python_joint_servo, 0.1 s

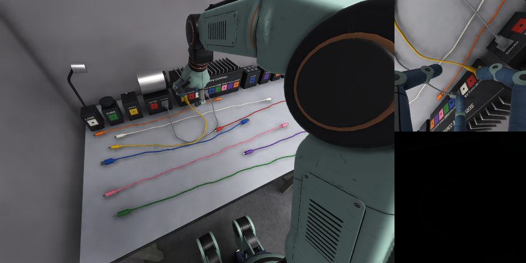R joints -1 6 85 2 57 -8, 565 17 108, 30 4 -95, 94 13 30, 56, tips 0 -40 142, 30 17 136, -30 17 136. Torso joints 45. Base. Camera 89 181 466, 62 -24 -75, -37 -93 0
arm.servo_j([-0.016, 0.111, 1.488, 0.036, 0.993, -0.139])
arm.gripper.move(0.056)
arm.move_thumb(0.000, -0.040, 0.142)
arm.move_index(0.030, 0.017, 0.136)
arm.move_middle(-0.030, 0.017, 0.136)
torso.move(0.045)
base.move(0.000, 0.000, 0.000)

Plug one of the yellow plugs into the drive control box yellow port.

arm.gripper.move(0.048)
arm.move_thumb(0.000, -0.035, 0.137)
arm.move_index(0.026, 0.014, 0.133)
arm.move_middle(-0.026, 0.015, 0.133)
